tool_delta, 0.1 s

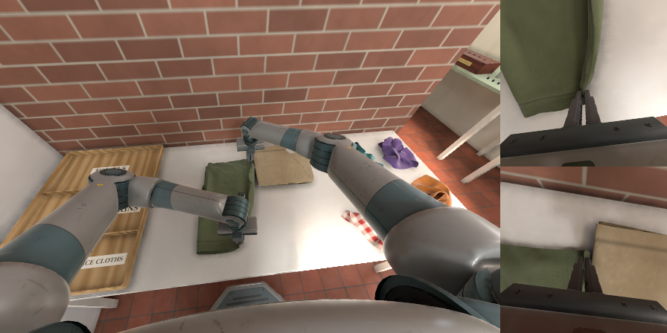R -1 729 646, -2 98 21, 99 0 11, 6. L -41 736 225, 0 100 0, 100 0 3, 8. Base. Head -7 51. Camera 1567, 0 78 63, 100 0 0

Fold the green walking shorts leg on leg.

R500500500500500500499 L500497500500500500497 B500500500
